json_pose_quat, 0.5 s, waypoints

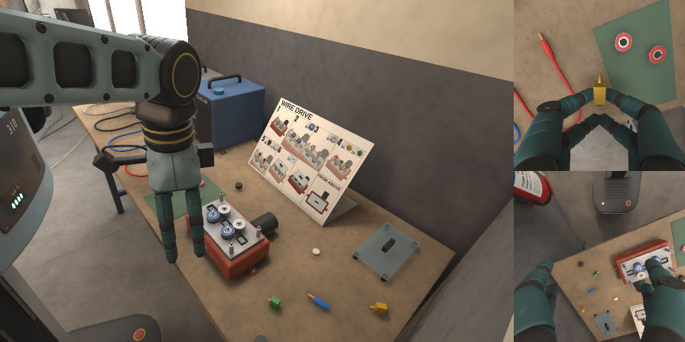R 379 -157 1151, 0 0 -100, 0 100 0, 112, tips 19 -66 131, 19 66 131, -19 66 131, -19 -66 131. L 357 371 952, 0 1 -100, 4 -100 -1, 8, tips 19 12 130, 19 -12 130, -19 -5 128, -19 6 128. Base. Camera 388 -466 1456, 27 76 -58, 95 -29 6
{"right": {"position": [0.379, -0.157, 1.151], "rotation": [0.001, 0.000, -1.000, 0.000], "gripper": 0.112, "thumb": [0.019, -0.066, 0.131], "index": [0.019, 0.066, 0.131], "middle": [-0.019, 0.066, 0.131], "ring": [-0.019, -0.066, 0.131]}, "left": {"position": [0.357, 0.371, 0.952], "rotation": [0.003, -1.000, -0.021, 0.002], "gripper": 0.008, "thumb": [0.019, 0.012, 0.130], "index": [0.019, -0.012, 0.130], "middle": [-0.019, -0.005, 0.128], "ring": [-0.019, 0.006, 0.128]}, "base": [0.000, 0.000, 0.000]}

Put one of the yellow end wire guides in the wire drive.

{"right": {"position": [0.380, -0.157, 1.151]}, "left": {"position": [0.397, 0.265, 0.973], "rotation": [0.000, -0.952, 0.305, -0.001], "gripper": 0.000, "thumb": [0.019, -0.002, 0.124], "index": [0.019, 0.010, 0.120], "middle": [-0.019, 0.009, 0.120], "ring": [-0.019, -0.009, 0.120]}}
